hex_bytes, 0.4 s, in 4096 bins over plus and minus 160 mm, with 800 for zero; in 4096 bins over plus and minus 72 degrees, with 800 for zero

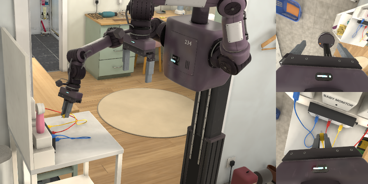R -282 844 1606, -21 94 -28, -80 1 60, 14. L 29 441 1163, 0 100 0, -61 0 79, 110. Base. Camera 968, 3 40 92, 100 -7 0

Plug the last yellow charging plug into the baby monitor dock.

A9699F98F736805A1AFFF8057FD801800800800000800800800
